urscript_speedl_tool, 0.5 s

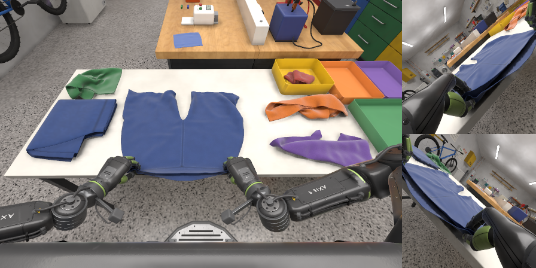R 96 566 237, -14 91 38, -30 -41 86, 0, tips 16 41 123, 21 55 125, 4 54 124, -13 50 122, -27 52 109. L -232 567 239, 14 91 38, -31 40 -86, 0, tips 16 -41 123, 22 -56 125, 4 -53 125, -13 -50 122, -28 -52 109. Base. Head 0 55. Camera 599, 0 82 57, 100 0 0

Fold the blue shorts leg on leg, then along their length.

speedl(in_tool([-0.040, -0.018, -0.002, -0.04, 0.00, 0.00]), a=5) # right
rq_move(181) # right
set_thumb([-0.003, -0.067, 0.011]) # right
set_index([0.001, 0.051, 0.006]) # right
set_middle([-0.001, 0.037, 0.002]) # right
set_ring([0.000, 0.040, 0.000]) # right
set_little([-0.001, 0.045, 0.000]) # right
speedl(in_tool([0.000, 0.000, 0.000, 0.00, 0.00, 0.00]), a=5) # left
rq_move(255) # left
set_thumb([0.000, 0.000, 0.000]) # left
set_index([0.000, 0.000, 0.000]) # left
set_middle([0.000, 0.000, 0.000]) # left
set_ring([0.000, 0.000, 0.000]) # left
set_little([0.000, 0.000, 0.000]) # left
set_base([0.000, 0.000, 0.000])
set_head([0.00, 0.00])
